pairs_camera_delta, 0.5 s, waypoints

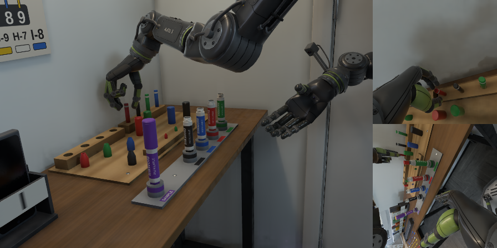R 213 -37 769, -68 19 -71, -44 67 60, 96, tips 15 -12 123, 21 106 124, 4 106 125, -13 107 122, -28 104 102. L -161 -53 934, 6 95 31, 99 -2 -13, 25, tips 15 -27 124, 24 -67 125, 6 -67 126, -10 -40 66, -21 -39 60. Camera 1045, -6 -95 -30

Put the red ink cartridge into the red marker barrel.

R: position x=+0 y=+0 z=+0 rotation rx=+0.1 ry=+0.0 rz=+0.0 thumb thumb_x=+0 thumb_y=+0 thumb_z=+0 | L: position x=+0 y=+0 z=+0 grip=-19 thumb thumb_x=+0 thumb_y=-9 thumb_z=+0 index index_x=+0 index_y=+10 index_z=+0 middle middle_x=+0 middle_y=+11 middle_z=-1 ring ring_x=+0 ring_y=+0 ring_z=+0 little little_x=+0 little_y=+0 little_z=+0
